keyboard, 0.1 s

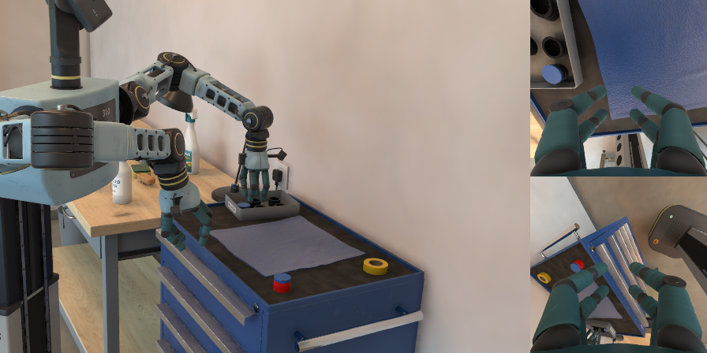R -130 535 1298, 24 95 19, -97 26 -5, 28, tips 19 -22 131, 19 22 131, -19 22 131, -19 -22 131. L -2 591 1776, 0 100 0, 34 1 -94, 31, tips 19 24 131, 19 -23 131, -19 -24 131, -19 24 131. Camera 707, 1 29 96, 100 -5 0

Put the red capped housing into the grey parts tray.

R> x1 L> d5 s23 x1
